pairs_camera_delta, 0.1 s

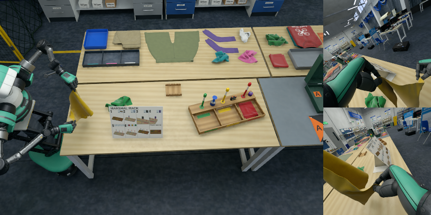R -674 108 1724, 17 -37 91, 98 15 -12, 0, tips 13 41 124, 17 51 125, 7 45 63, -10 43 56, -22 42 51. L -641 -127 1641, 20 74 64, -83 -22 51, 0, tips 16 -39 124, 17 -52 124, 7 -45 63, -10 -43 56, -22 -42 51. Base. Camera 1725, 0 -53 -84

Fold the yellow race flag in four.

R: position x=-3 y=+14 z=-28 rotation rx=-8.5 ry=-1.4 rz=-0.9 thumb thumb_x=+6 thumb_y=+38 thumb_z=-21 index index_x=+7 index_y=-36 index_z=-23 middle middle_x=+0 middle_y=+0 middle_z=+1 ring ring_x=+0 ring_y=+0 ring_z=+0 little little_x=+0 little_y=+0 little_z=+0 | L: position x=-10 y=+2 z=+10 rotation rx=+1.0 ry=-4.5 rz=-4.2 grip=+1 thumb thumb_x=+4 thumb_y=-34 thumb_z=-18 index index_x=+6 index_y=+31 index_z=-19 middle middle_x=+0 middle_y=+0 middle_z=+0 ring ring_x=+0 ring_y=+0 ring_z=+0 little little_x=+1 little_y=+1 little_z=+1 | base forward=+0 left=+0 turn_left=+0.0
